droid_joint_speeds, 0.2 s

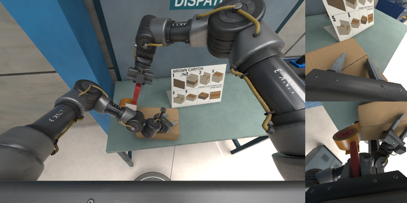R joints 107 -7 -113 69 -58 51 -5, 487 81 1184, -41 26 -88, -6 -96 -26, 22. L joints 72 5 -127 102 9 -53 -86, 477 -112 969, 56 -60 -57, -73 -69 0, 60. Torso joints 899. Base. Head 0 52. Camera 124 2 1588, 62 0 -78, 0 -100 0

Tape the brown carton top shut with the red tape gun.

[0.07, 0.12, 0.07, 0.13, -0.03, 0.01, 0.00, 1.00, 0.00, 0.00, 0.00, 0.00, 0.00, 0.00, 0.00, 0.45, 0.000, 0.000, 0.000, 0.00, 0.00, 0.00]
